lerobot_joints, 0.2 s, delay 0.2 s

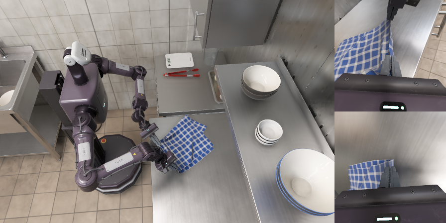R joints 97 84 -101 113 -57 -21 -1, 531 -398 913, 56 -7 -82, -76 -44 -48, 2. L joints 63 9 -86 103 -27 -50 -117, 444 -237 912, 53 -65 -55, -85 -41 -34, 3. Torso joints 669. Camera 463 -913 2172, 3 59 -81, 100 -8 -2
{"right_j1.pos": 96.9, "right_j2.pos": 83.9, "right_j3.pos": -100.6, "right_j4.pos": 113.5, "right_j5.pos": -57.2, "right_j6.pos": -20.9, "right_j7.pos": -1.3, "right_grip.pos": 2, "left_j1.pos": 62.6, "left_j2.pos": 9.3, "left_j3.pos": -85.8, "left_j4.pos": 103.2, "left_j5.pos": -26.7, "left_j6.pos": -49.6, "left_j7.pos": -117.4, "left_grip.pos": 3, "t1.pos": 669.3}

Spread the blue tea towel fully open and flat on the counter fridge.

{"right_j1.pos": 93.9, "right_j2.pos": 84.3, "right_j3.pos": -102.1, "right_j4.pos": 112.8, "right_j5.pos": -57.0, "right_j6.pos": -22.0, "right_j7.pos": -3.1, "right_grip.pos": 4, "left_j1.pos": 61.3, "left_j2.pos": 8.0, "left_j3.pos": -91.6, "left_j4.pos": 101.8, "left_j5.pos": -18.9, "left_j6.pos": -49.5, "left_j7.pos": -119.1, "left_grip.pos": 0, "t1.pos": 669.4}
